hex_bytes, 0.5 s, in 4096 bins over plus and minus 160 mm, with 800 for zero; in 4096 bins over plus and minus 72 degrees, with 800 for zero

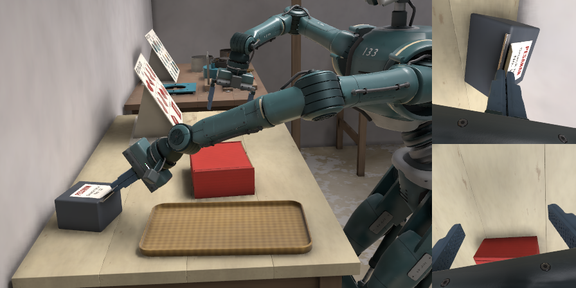R 22 394 1644, -24 97 -2, 97 24 7, 110. L -245 444 1146, -80 56 21, -54 -83 14, 0. Base. Camera 538, -1 30 96, 100 4 0

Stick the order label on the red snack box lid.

800800800800800800000802A496A4800800800FF8800800800
